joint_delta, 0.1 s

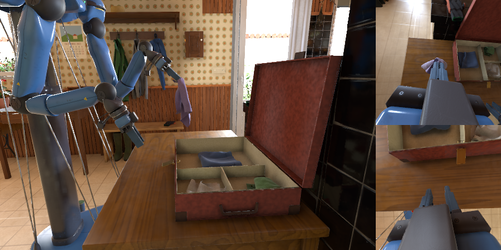R joints 9 -30 132 7 -75 -16, 354 -230 128, 47 5 -88, 11 -99 0, 32. L joints -17 7 140 -7 -100 5, 515 112 362, 72 -9 -69, -13 -99 0, 2. Torso joints 705. Base. Camera 505 -1019 388, 5 97 -24, 100 -6 -2

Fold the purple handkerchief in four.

L500500500500500500504 B500500500
